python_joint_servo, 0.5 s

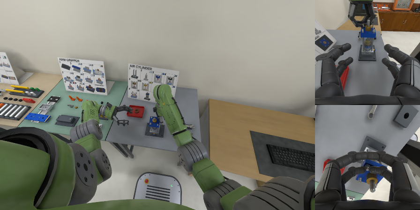R joints -30 4 51 53 127 138 -49, 491 41 149, 0 -1 -100, -89 -46 0, 0, tips 19 -5 129, 18 4 129, -18 11 130, -18 -12 131. L joints 39 16 45 8 135 -165 42, 461 258 160, 0 -97 -26, -100 0 0, 72, tips 18 44 147, 18 -44 147, -18 -43 147, -18 44 146. Torso joints 811. Base. Camera 106 12 828, 58 8 -81, 14 -99 0
right.servo_j([-0.530, 0.075, 0.884, 0.922, 2.222, 2.406, -0.862])
right.gripper.move(0.000)
right.move_thumb(0.019, -0.005, 0.129)
right.move_index(0.018, 0.004, 0.129)
right.move_middle(-0.018, 0.011, 0.130)
right.move_ring(-0.018, -0.012, 0.131)
left.servo_j([0.674, 0.282, 0.787, 0.145, 2.349, -2.883, 0.727])
left.gripper.move(0.072)
left.move_thumb(0.018, 0.044, 0.147)
left.move_index(0.018, -0.044, 0.147)
left.move_middle(-0.018, -0.043, 0.147)
left.move_ring(-0.018, 0.044, 0.146)
torso.move(0.811)
base.move(0.000, 0.000, 0.000)

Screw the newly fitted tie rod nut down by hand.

right.servo_j([-0.538, 0.099, 0.962, 0.769, 2.295, 2.309, -1.610])
right.gripper.move(0.001)
right.move_thumb(0.018, 0.012, 0.115)
right.move_index(0.018, -0.023, 0.105)
right.move_middle(-0.018, -0.019, 0.105)
right.move_ring(-0.018, 0.019, 0.105)
left.servo_j([0.674, 0.280, 0.790, 0.144, 2.349, -2.884, 0.727])
left.move_middle(-0.018, -0.044, 0.147)
left.move_ring(-0.018, 0.044, 0.147)
